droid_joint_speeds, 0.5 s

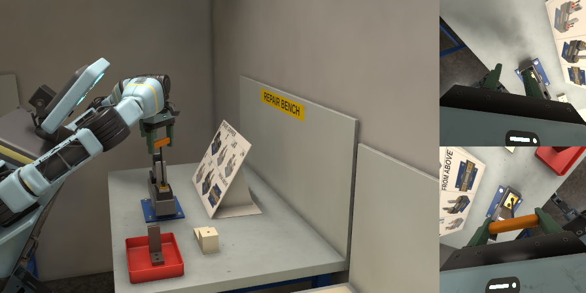R joints 152 -4 -90 64 -60 102 -73, 476 72 1136, 0 0 -100, -58 -81 0, 89. L joints 151 70 -88 109 -68 115 -81, 410 381 1101, 0 0 -100, 82 -58 0, 46. Torso joints 363. Base. Camera 568 -1381 1546, 7 96 -28, 100 -8 -2

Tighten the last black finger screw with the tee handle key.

[0.13, -0.03, -0.23, -0.03, 0.21, -0.11, 2.00, 0.28, 0.00, 0.00, 0.00, 0.00, 0.00, 0.00, 0.00, 0.59, 0.000, 0.000, 0.000, 0.000]
